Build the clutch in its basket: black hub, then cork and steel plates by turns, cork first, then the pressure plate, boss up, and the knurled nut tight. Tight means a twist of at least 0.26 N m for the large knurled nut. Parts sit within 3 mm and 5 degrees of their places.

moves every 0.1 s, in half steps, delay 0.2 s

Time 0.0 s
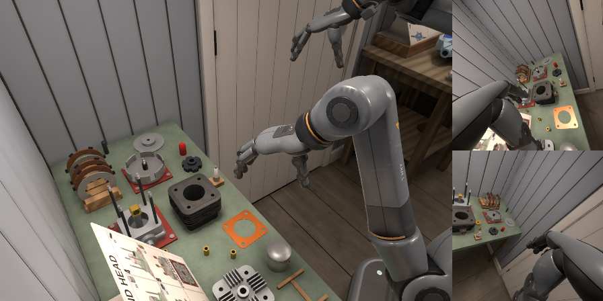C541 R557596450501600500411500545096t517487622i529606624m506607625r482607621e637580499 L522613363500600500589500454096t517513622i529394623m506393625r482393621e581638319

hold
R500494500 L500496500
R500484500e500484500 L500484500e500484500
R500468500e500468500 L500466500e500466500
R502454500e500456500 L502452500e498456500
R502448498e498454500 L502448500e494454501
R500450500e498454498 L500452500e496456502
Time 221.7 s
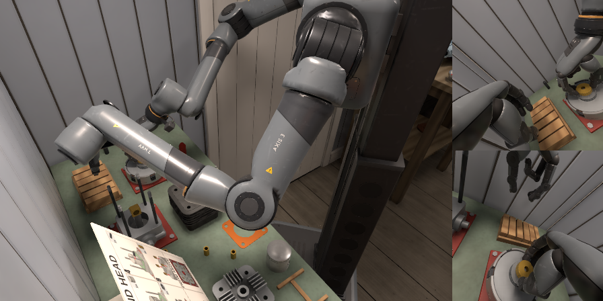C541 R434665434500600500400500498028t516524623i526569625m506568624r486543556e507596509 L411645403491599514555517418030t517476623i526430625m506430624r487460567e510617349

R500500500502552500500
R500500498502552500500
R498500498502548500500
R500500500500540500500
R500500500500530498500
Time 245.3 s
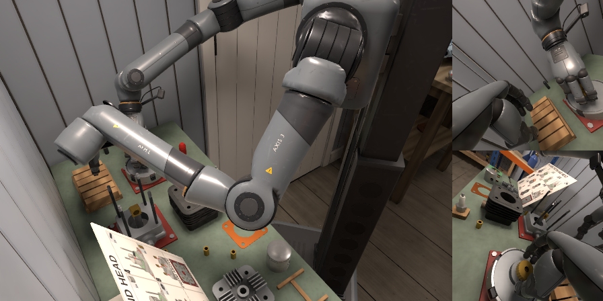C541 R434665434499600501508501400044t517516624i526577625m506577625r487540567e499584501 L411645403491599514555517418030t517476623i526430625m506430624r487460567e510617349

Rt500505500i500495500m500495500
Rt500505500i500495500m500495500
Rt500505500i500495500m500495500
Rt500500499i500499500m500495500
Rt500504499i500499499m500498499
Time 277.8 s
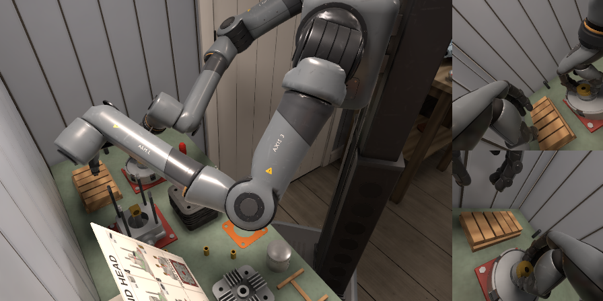C541 R434665434501600500413501549026t515524624i525568624m506567625r486542556e506599496 L411645403491599514555517418030t517476623i526430625m506430624r487460567e510617349

Rt499500500i500500501m500499500
Rt499499500i500501500m500501500
Rt500499500i500502500m500502500
Rt500499500m500503500
Rt500498500i500503500m500503500
Rt501493500i501508500m500508500r500499504
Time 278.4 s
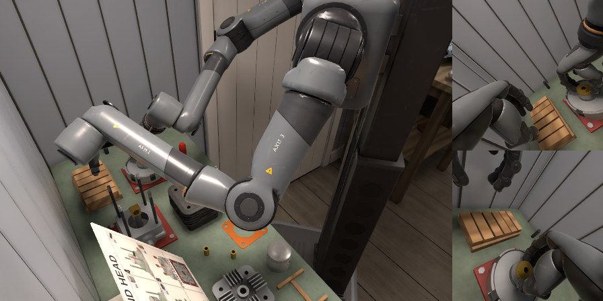C541 R434665435501600500414501550032t515521624i526570625m506569625r486542556e506598496 L411645403491599514555517418030t517476623i526430625m506430624r487460567e510617349

Rt502495500i501507500r500499505
Ri500504500r500499505
Rt501500500r500499506
Rr500499505
Rr500499504
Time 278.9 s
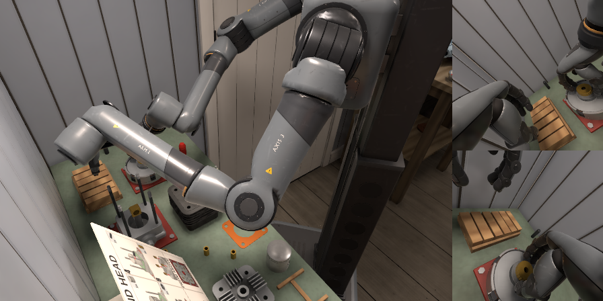C541 R434665434501600500414501551045t516516624i526577625m506577625r487541561e506599496 L411645403491599514555517418030t517476623i526430625m506430624r487460567e510617349

Rr500500502
R500498500
hold
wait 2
R500500500500488500500
R500500500500476500500
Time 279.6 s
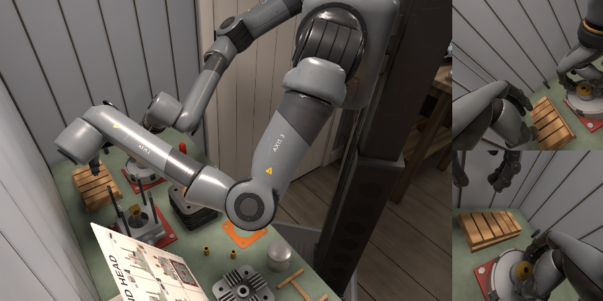C541 R434665434501600500414501551044t516516624i526577625m506577625r487540566e506598496 L411645403491599514555517418030t517476623i526430625m506430624r487460567e510617349

R500500502500462502500
R500500502500450502500
R502500502500444500500e498480550
R500500500500444500500
R500500500500444498500
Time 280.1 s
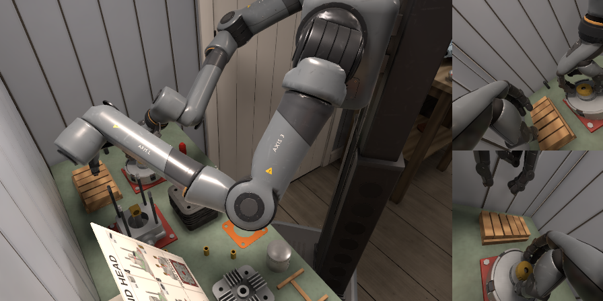C541 R434665434500600500402500520044t516516624i526577625m506577625r487540566e506597503 L411645403491599514555517418030t517476623i526430625m506430624r487460567e510617349

R500500500500444498500
R500500500500444500500e495470533
R502500500498444500500
R500498502498444500500
R498498502498444500500
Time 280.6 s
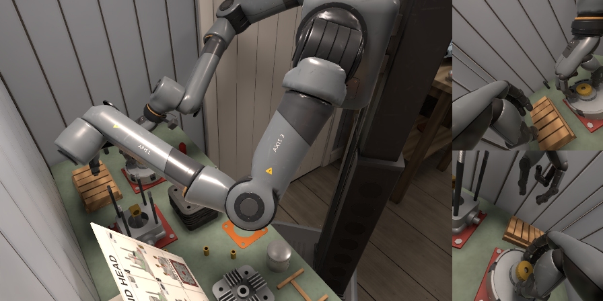C541 R434665434500600502405500468044t516516624i526577625m506577625r487540566e505591514 L411645403491599514555517418030t517476623i526430625m506430624r487460567e510617349

R500500500500444498500e478444498
R500500500500446498500
R500498500500456500500
R498498500500468500500
R500498500500484500500
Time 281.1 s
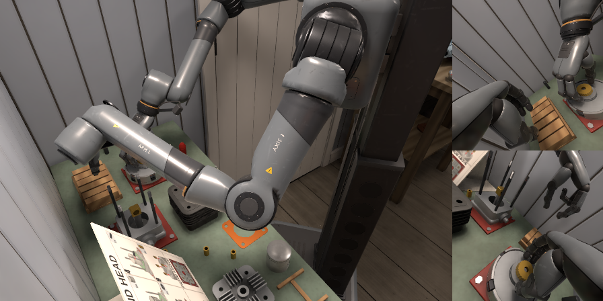C541 R434665434500600501433500425044t516516624i526577625m506577625r487540566e501578516 L411645403491599514555517418030t517476623i526430625m506430624r487460567e510617349

hold
R500500502
hold
R500500500
Rt500504500i500497500m500497500
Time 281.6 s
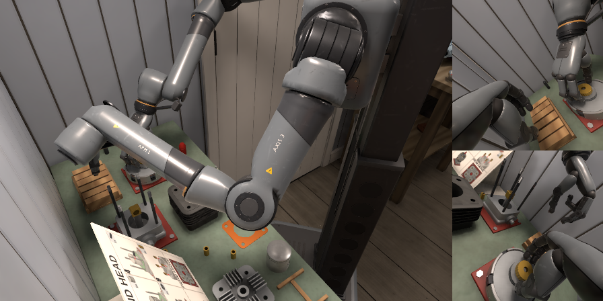C541 R434665434499600501442500419044t516516624i526577625m506577625r487540566e498572513 L411645403491599514555517418030t517476623i526430625m506430624r487460567e510617349

Rt500506500i500495500m500495500
Rm500495500
Rt500505500i500495500m500495500
Rt500505500i500495500m500494500
Rt501500500i500495500m500495500
Ri500499500m500494500
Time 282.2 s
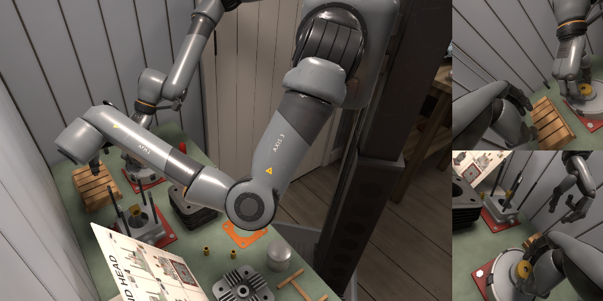C541 R434665434499600501441500419034t516521624i526572625m506572625r487540566e498572513 L411645403491599514555517418030t517476623i526430625m506430624r487460567e510617349

Rt501508498i500497499m500497498
Rt501521495i499492498m500493497r500500498
Rt503531491i499487497m500489495r500500497
Rt503532490i499486496m500487495
Ri499484496m500486495r500500497
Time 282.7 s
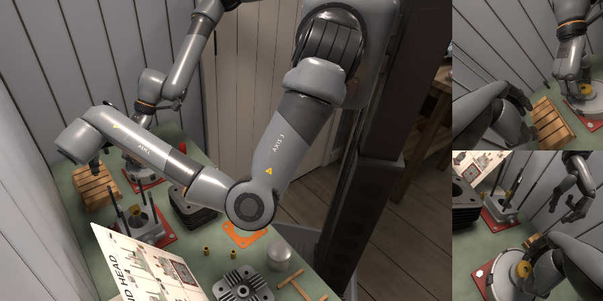C541 R434665434499600501442500419029t516523624i526569625m506567624r487540566e498572513 L411645403491599514555517418030t517476623i526430625m506430624r487460567e510617349

Ri499484495r500500497
hold
Rt504531489r500500497
hold
hold
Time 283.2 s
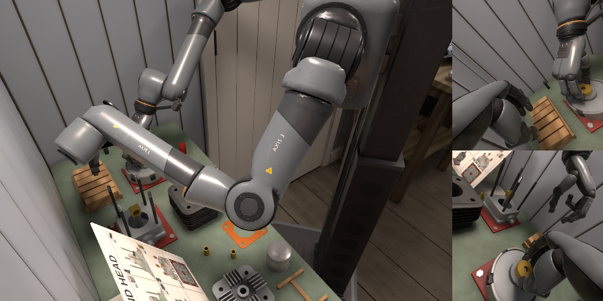C541 R434665434499600501441500419027t516524624i525568624m506567624r487541561e498572513 L411645403491599514555517418030t517476623i526430625m506430624r487460567e510617349

R500498498500504500500t505530489r500501498
R500498498500508500500e502504504
R500498498500516500500
R500498500500522500500r500501499
R500498500498524500500
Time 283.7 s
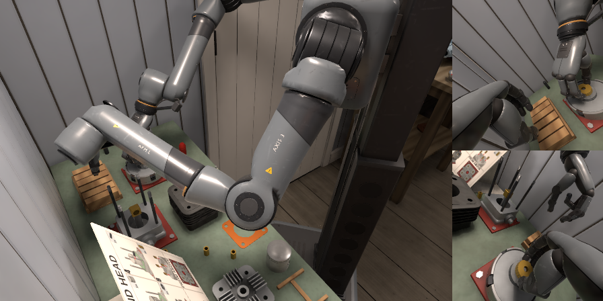C541 R434665434500600501436501423026t515524623i525568624m506567624r487541558e499574514 L411645404491599514555517418030t517476623i526430625m506430624r487460567e510618349

R500498500498524500500
R500498500500524500500
R498498500500524500500t510531490m500486494r500501499
R498498500500524500500
R498498500500526500500
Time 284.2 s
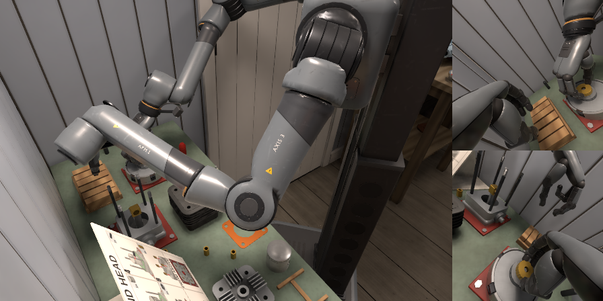C541 R434665434500600500422500438026t511524623i525568624m506567625r486543557e502582517 L411645403491599514555517418030t517476623i526430625m506430624r487460567e510617349

R498498502500526500500t512531489i499486496 L500500502
R498498502502526500500
R498500504502526500500
R496500504500526502500e504510494
R496498504500526502500
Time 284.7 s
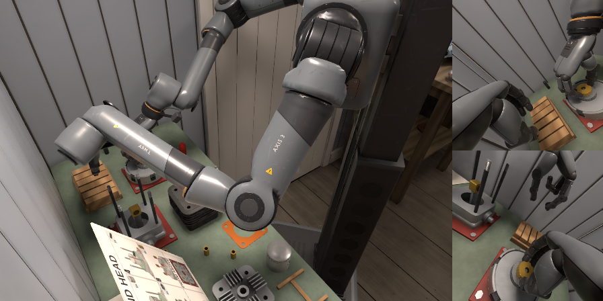C541 R434665434500600501410501456026t513524623i525567624m506568625r486543556e504588516 L411645403491599514555517418030t517476623i526430625m506430624r487460567e510618349

R496498504500526500500
R496500504500526500500t512531489
R498498504502524500500
R498498504502520500500
R498500504500516500500
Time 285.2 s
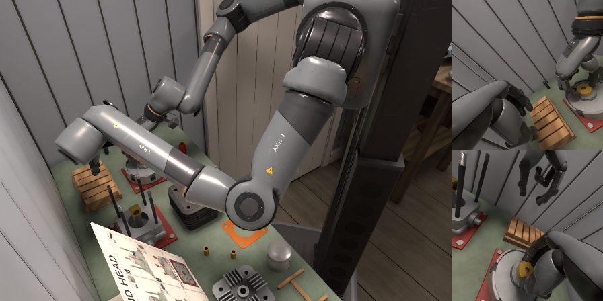C541 R434665434500600500403500476026t514524623i525567624m506568625r486543556e505591514 L411645403491599514555517418030t517476623i526430625m506430624r487460567e510617350

R498500504500510500500
L500500500
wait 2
Rt509524493i499490497m500488495
Rt503508499i500497500m500496499
Rt500499500i500501500m500501500
R498500504t500499500i500501500m500501500
Rt500499500i500502500m500502500
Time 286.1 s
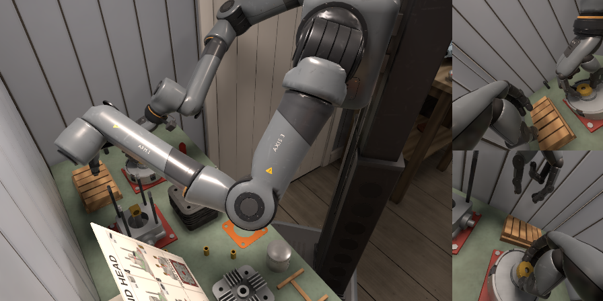C541 R434665434500600500402500482028t515523624i525568625m506568625r486543556e505591513 L411645403491599514555517418030t517476623i526430625m506430624r487460567e510617350

Rt500499500i500502500m500503500
Rt501495500i501505500m500506500r500499502
Rt502493500i501508500m500507500r500499505
Rt502495500i501505500r500499505
Rt501498500i500503500r500499505
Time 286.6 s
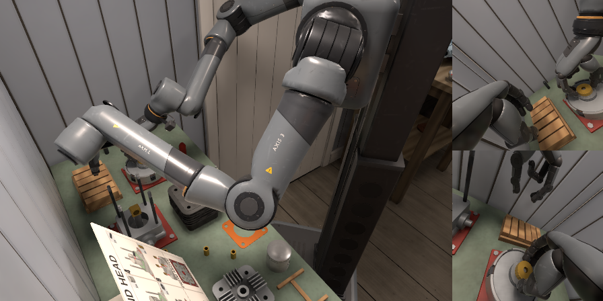C541 R434665434500600500401500483037t515519624i526573625m506573625r486543557e505592513 L411645404491599514555517418030t517476623i526430625m506430624r487460567e510617350

Rt500501500r500499505
Rt500501500r500499504
Rr500499503
Rr500499502
hold
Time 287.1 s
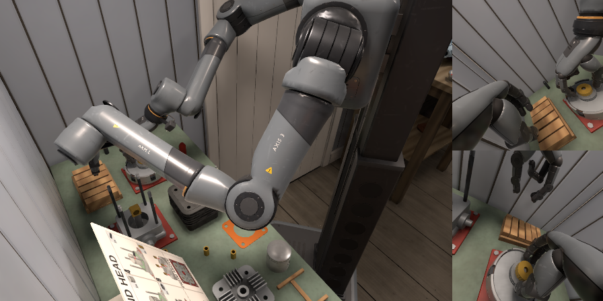C541 R434665434500600501401500483044t516516624i526577625m506577625r487541565e505592513 L411645404491599514555517418030t517476623i526430625m506430624r487460567e510617350

hold
R500492500t500495500i501505500m500505500 L500498500t500506500i501495500m500494500
R500484500t500489500i501511500m500511500 L500496500t500512500i501489500m500489500
R500476502t500485500i501515500m500515500 L500492500t500516500i501484500m500484500
R500470502t500484500i501515500m500516500 L500490500t500518500i502483500m500483500
R500464500i501510500 L500488500
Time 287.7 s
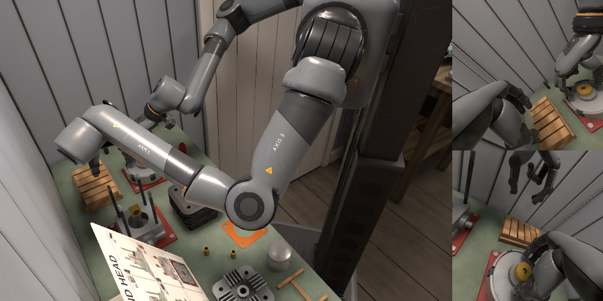C541 R434663434500600501401500483058t516509624i527584625m506584625r487540567e505591513 L411644403491599514555517418045t517484623i526422625m506422625r487460567e510617349

R498460500 L500488500
R490458501e490474507 L500488500
R484458503500498500500e488470505 L502488500m500499500
R478460504500496500500 L500488500
R474460504500496500500 L500486500
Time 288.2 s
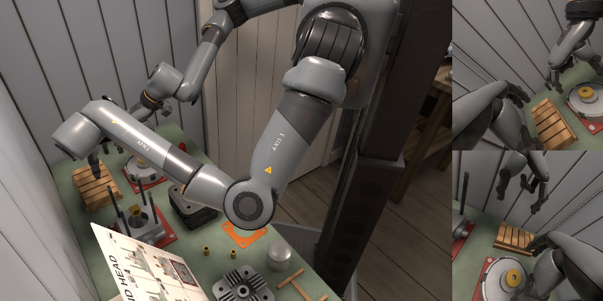C541 R432652435500600500402500483085t516496624i528597625m506598625r487540567e503585516 L411641404491599514555517418075t516499623i528408625m506408624r487460567e509617349

R472462506500496500500 L500486500
R472462504500496500500 L500486500
R474462504500496500500 L500486500
R472462502500496500500 L500486500
R472464504500496500500 L502486500
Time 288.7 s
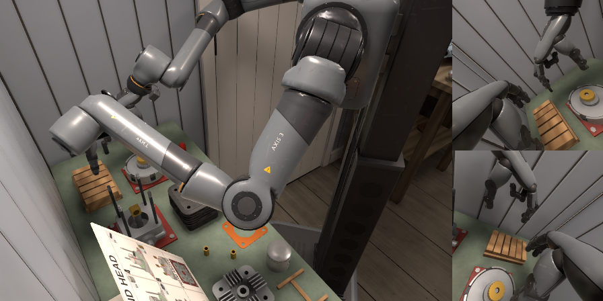C541 R425642436500600500402500479085t516496624i528597625m506598625r487540567e501580515 L411638404491599514555517418075t516499623i528408625m506408624r487460567e508616349

R474462504500496500500 L500488500
R476466506 L500488502
R482474503500498500500 L500490502
R488480501500498500500 L500492500
R490486501e496486496
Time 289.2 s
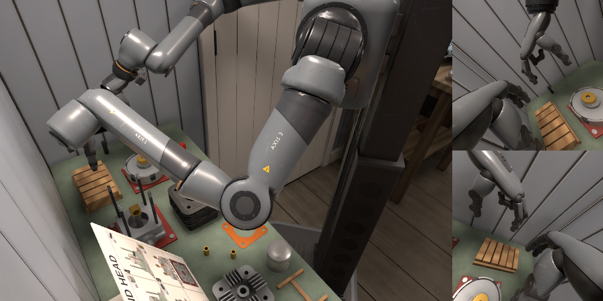C541 R418632437501600500403501476085t516496624i528597625m506598625r487540567e499574514 L411634404491599514555517418075t516499623i528408625m506408624r487460567e507615348

R494492500 L502498500
hold
hold
hold
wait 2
R502502500
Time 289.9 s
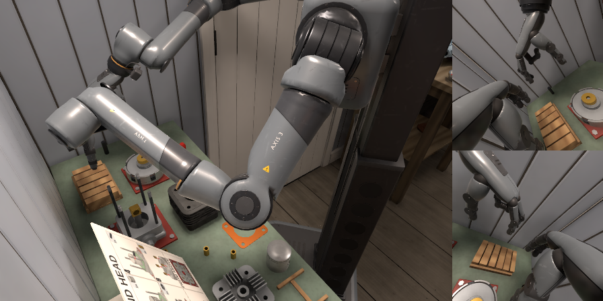C541 R417630437500600501403501475085t516496624i528597625m506598625r487540567e498572513 L411633403491599514555517418075t516499623i528408625m506408624r487460567e507615348

hold
hold
hold
hold
hold
hold
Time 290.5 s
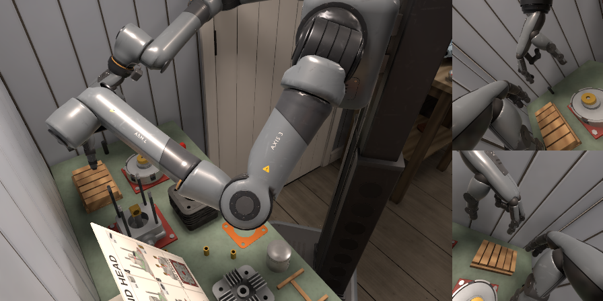C541 R417631437500600501403501475085t516496624i528597625m506598625r487540567e498572513 L411633403491599514555517418075t516499623i528408625m506408624r487460567e507615348

hold
hold
hold
hold
hold
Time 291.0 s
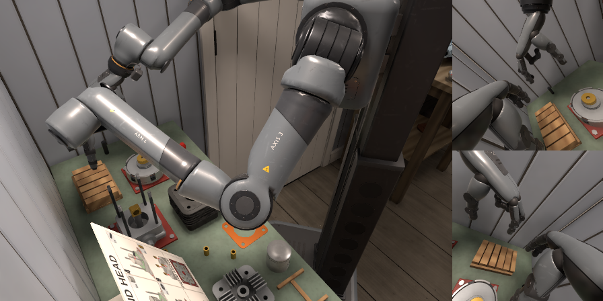C541 R417631437500600501403501476085t516496624i528597625m506598625r487540567e498572513 L411633403491599514555517418075t516499623i528408625m506408624r487460567e507615348

done
